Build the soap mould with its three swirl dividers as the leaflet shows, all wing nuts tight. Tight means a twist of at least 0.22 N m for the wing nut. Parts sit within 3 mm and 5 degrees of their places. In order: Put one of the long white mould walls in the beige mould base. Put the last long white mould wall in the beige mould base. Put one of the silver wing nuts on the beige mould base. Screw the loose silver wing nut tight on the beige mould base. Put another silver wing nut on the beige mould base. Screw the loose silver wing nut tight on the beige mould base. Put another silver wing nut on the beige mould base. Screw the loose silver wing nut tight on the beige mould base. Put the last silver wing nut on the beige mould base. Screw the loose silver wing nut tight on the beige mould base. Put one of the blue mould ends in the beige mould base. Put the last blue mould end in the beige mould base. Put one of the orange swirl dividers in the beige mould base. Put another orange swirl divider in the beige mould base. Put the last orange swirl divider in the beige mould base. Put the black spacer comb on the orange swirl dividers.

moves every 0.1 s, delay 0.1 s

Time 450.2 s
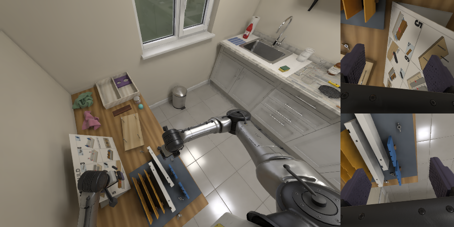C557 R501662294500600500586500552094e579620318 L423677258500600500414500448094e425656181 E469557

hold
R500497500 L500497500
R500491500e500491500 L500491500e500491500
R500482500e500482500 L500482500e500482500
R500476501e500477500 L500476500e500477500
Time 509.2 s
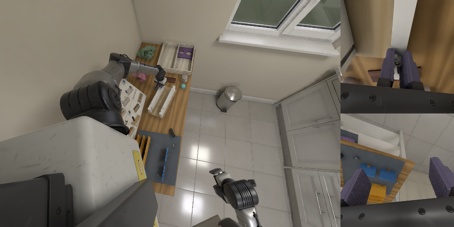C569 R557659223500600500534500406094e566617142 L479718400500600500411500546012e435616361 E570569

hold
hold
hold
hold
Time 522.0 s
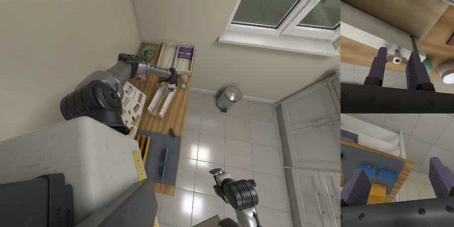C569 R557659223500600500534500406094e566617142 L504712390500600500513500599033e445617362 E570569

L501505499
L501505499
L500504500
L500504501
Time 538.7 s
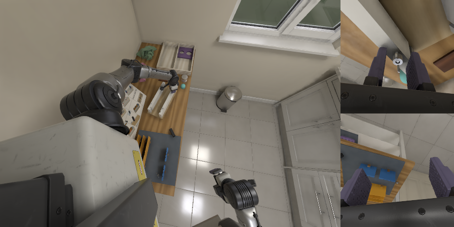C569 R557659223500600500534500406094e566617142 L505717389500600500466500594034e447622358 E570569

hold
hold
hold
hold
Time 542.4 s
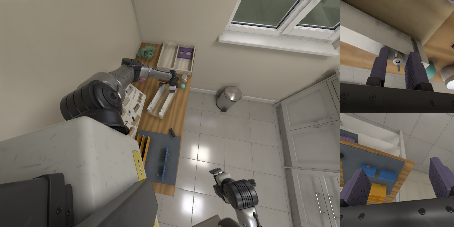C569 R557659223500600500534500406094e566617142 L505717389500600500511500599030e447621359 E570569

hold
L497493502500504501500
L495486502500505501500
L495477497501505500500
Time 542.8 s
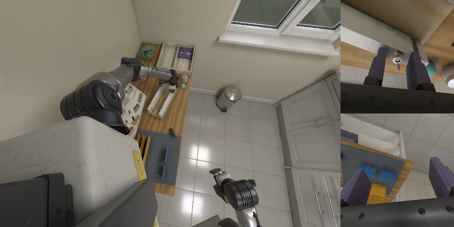C569 R557659223500600500534500406094e566617142 L504716389500600500515500599034e447621359 E570569

L497473488500505499500
L495479474500511499500
L493489460501517499516
L491497448501521499500
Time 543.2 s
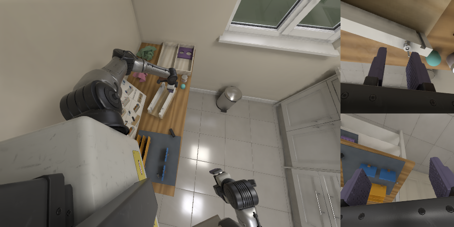C569 R557659223500600500534500406094e566617142 L503707384501600501524499597034e440613363 E570569

L491499445501522499500
L491500445501523499500
L490501444501524499500
L490501444501523499500
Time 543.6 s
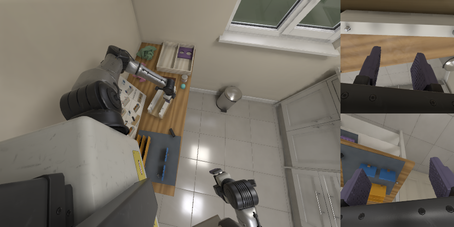C569 R557659223500600500534500406094e566617142 L499706359503600503557496582050e434609364 E570569

L491500444501523499500
L491500444502523499500
L490500444502523499500
L490500444502523499500
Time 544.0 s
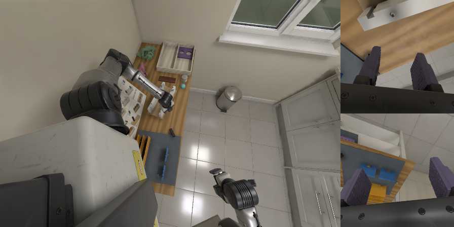C569 R557659223500600500534500406094e566617142 L494706335505600504581493558050e431612362 E570569

L491500445502523499500
L491501445503523499500
L491501445503523500500
L490500444503523500500
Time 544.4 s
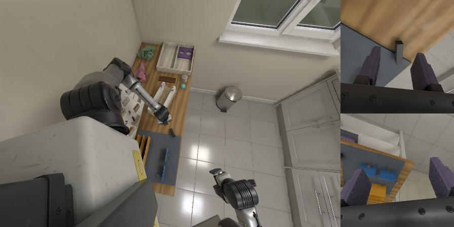C569 R557659223500600500534500406094e566617142 L490706311508599506596490527050e431621357 E570569

L491500444503523500500
L490500444503523500500
L491500444503523500500
L490500444504523500500
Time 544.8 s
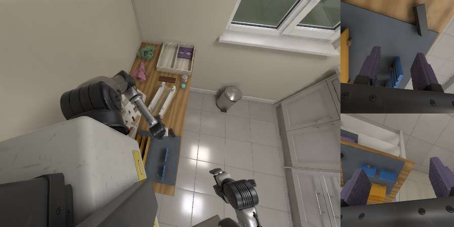C569 R557659223500600500534500406094e566617142 L486706288511599507599490493050e434633348 E570569

L491500444504523500500
L491500445504523500500
L491500445504523500500
L490500444504523501500
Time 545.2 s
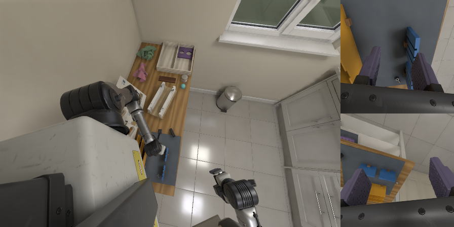C569 R557659223500600500534500406094e566617142 L482706264513599509591491459050e439645334 E570569

L490500444504523501500
L491500445504522500500
L490502445504522500500e521518456
L491508448504521501500
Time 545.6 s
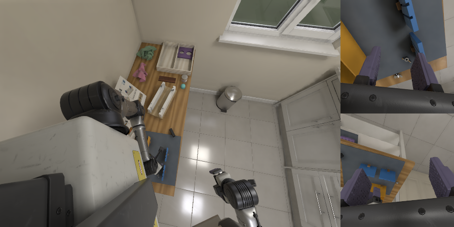C569 R557659223500600500534500406094e566617142 L478706240516598510572495431050e446655316 E570569

L493515454504519501500
L494524466503514501500
L495531476502510501500
L497535488
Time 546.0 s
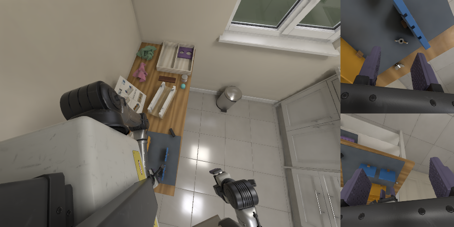C569 R557659223500600500534500406094e566617142 L476712224518598511555500416050e453660299 E570569

L498534494500502500500
L499527499
L500518500
L501509500
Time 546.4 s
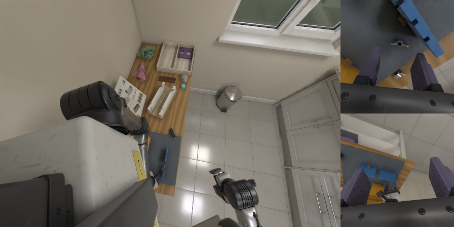C569 R557659223500600500534500406094e566617142 L475727220518598512550501414050e454661293 E570569

hold
hold
hold
L501505500499500501494
L502510500
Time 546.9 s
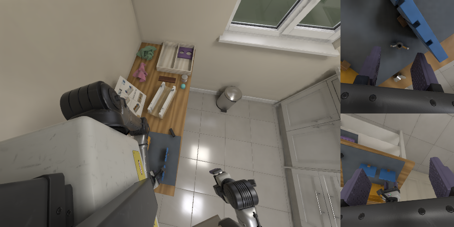C569 R557659223500600500534500406094e566617142 L475728220518598511551501414050e454661293 E570569

L503514500
L502516500499499500504
L501515500
L500511500500500500500
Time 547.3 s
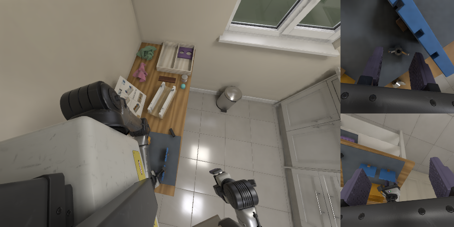C569 R557659223500600500534500406094e566617142 L476733220517598511551500414044e455661292 E570569

L500506500
hold
L499500500
L499500500500500500460
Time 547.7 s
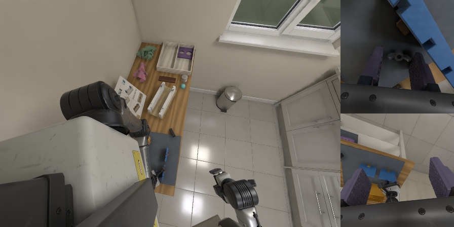C569 R557659223500600500534500406094e566617142 L476737220517598510551500414044e455661290 E570569

L500500500500500500460
L500500500500500500460
hold
L500500500500500500464
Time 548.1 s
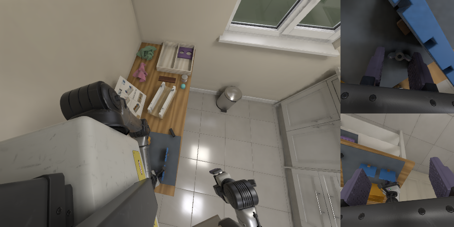C569 R557659223500600500534500406094e566617142 L476737220517598510551500414035e455661290 E570569

L500500500
hold
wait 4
L500493500
L500485500
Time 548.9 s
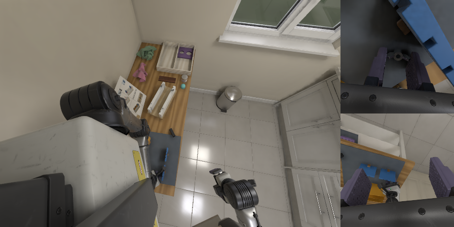C569 R557659223500600500534500406094e566617142 L476737220517598510551500414033e455661290 E570569

L500474500
L500464501
L500457503500499500500
L501455506500498500500
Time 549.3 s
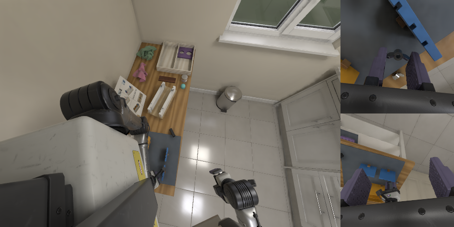C569 R557659223500600500534500406094e566617142 L476726220517598510551500414033e454661294 E570569

L502458516500495501500
L503463528500491501500
L503474542499487501500
L503486551499483501500
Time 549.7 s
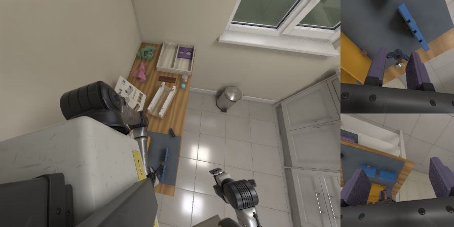C569 R557659223500600500534500406094e566617142 L476708227516598510557500418033e453660302 E570569

L504495557499481501500
L504499558499481501500
L504500558500481501500
L504500558500481501500
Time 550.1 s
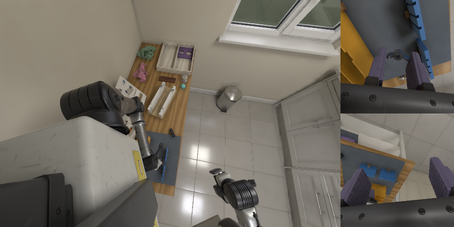C569 R557659223500600500534500406094e566617142 L478705253510599512579499438033e445653321 E570569

L505501557500481501500e488473541
L504501558500482501500e489471540
L505500558500482500500
L504500557500481500500
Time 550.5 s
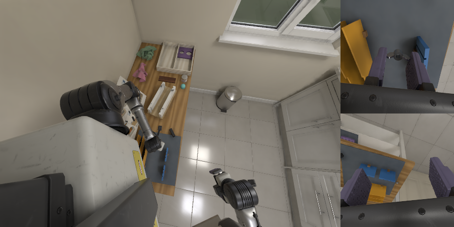C569 R557659223500600500534500406094e566617142 L480705277505599514592501462033e440642338 E570569

L504500557501481501500
L504500557501481501500
L504500558501481500500
L504500558501481500500
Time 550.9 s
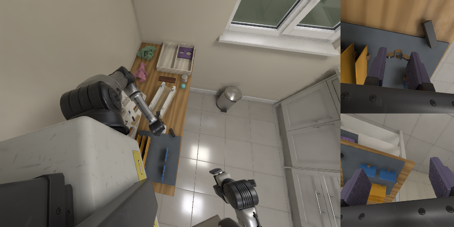C569 R557659223500600500534500406094e566617142 L482705301500599515599501489033e435629351 E570569

L504500558502482500500
L504499557502482500500
L504499557502481500500
L504501555502482500500
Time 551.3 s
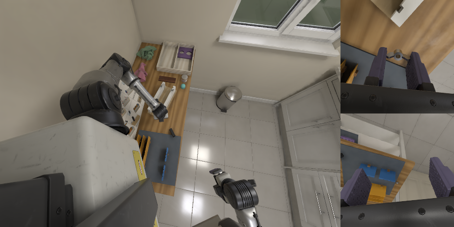C569 R557659223500600500534500406094e566617142 L483705326496598517599501516033e432616360 E570569

L504508546502485500500
L502515534502489500500
L501518518501494500500
L500515507
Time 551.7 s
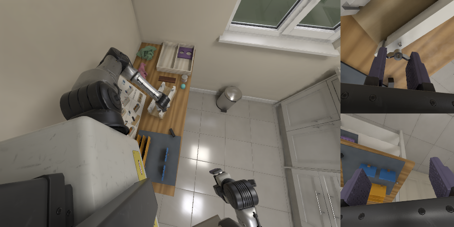C569 R557659223500600500534500406094e566617142 L485709343492598518593501536033e431611363 E570569

L500509501
L500503500500500500500
hold
hold
L500501499
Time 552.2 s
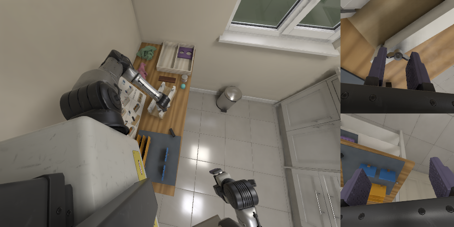C569 R557659223500600500534500406094e566617142 L485712344492598518593501537033e432613362 E570569

L500504498
L501506498
L501505499
L500504500
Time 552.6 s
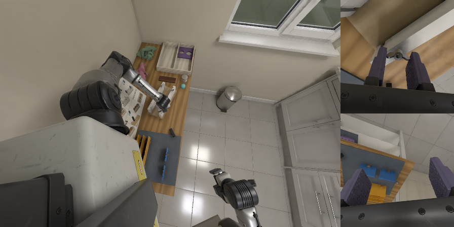C569 R557659223500600500534500406094e566617142 L485714344492598518593501537033e432615361 E570569

L500506500
L500507500
L500500500
hold
hold
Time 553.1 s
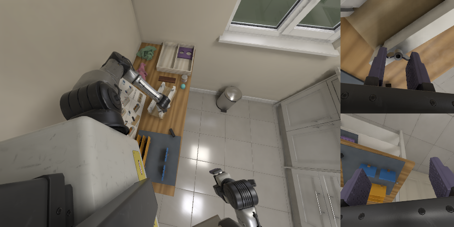C569 R557659223500600500534500406094e566617142 L485714344492598519593501537033e432615361 E570569

hold
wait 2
L500497499500499500500
L500495499
L501496500
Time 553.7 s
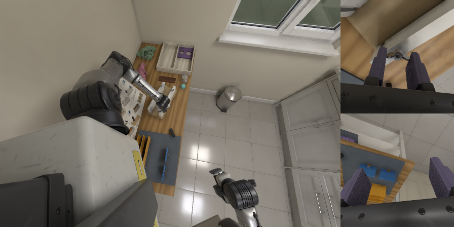C569 R557659223500600500534500406094e566617142 L485713344492598518593501537033e432615361 E570569

hold
hold
hold
L500501500
L500504500
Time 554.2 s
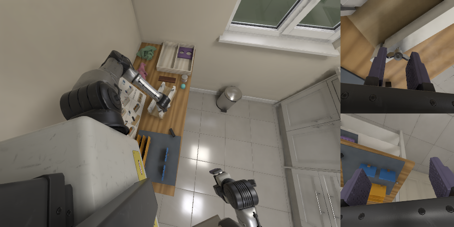C569 R557659223500600500534500406094e566617142 L485712344492598518593501537033e432614361 E570569

L501505500
L501505500
L500504500
L500505500
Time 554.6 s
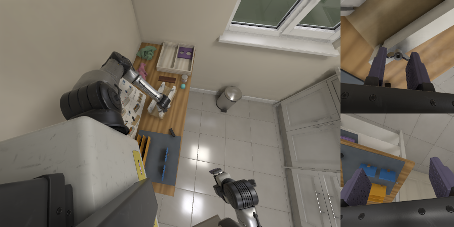C569 R557659223500600500534500406094e566617142 L485714344492598518593501537033e433615361 E570569

L500504500
L500503499
L500504499
hold
L500500499
hold
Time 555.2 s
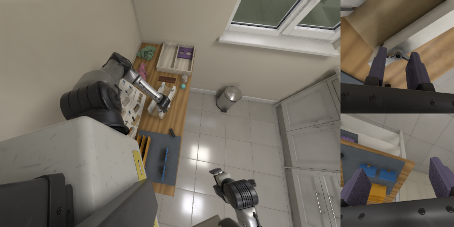C569 R557659223500600500534500406094e566617142 L485715344492598519593501537033e433616360 E570569

hold
hold
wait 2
L500500499500508500500
L499500499500515500500
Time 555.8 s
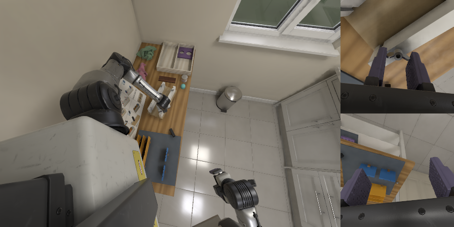C569 R557659223500600500534500406094e566617142 L485715344492598519593500536033e433616360 E570569

L499500499500519500500
L499500499500519500500
L499500499500519500500
L500500499500519500500
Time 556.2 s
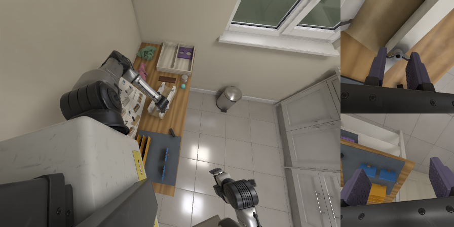C569 R557659223500600500534500406094e566617142 L485715344497598520599500510033e432614361 E570569

L500500499500519500500
L500500499500519500500
L500500499500519500500
L500500499500519500500
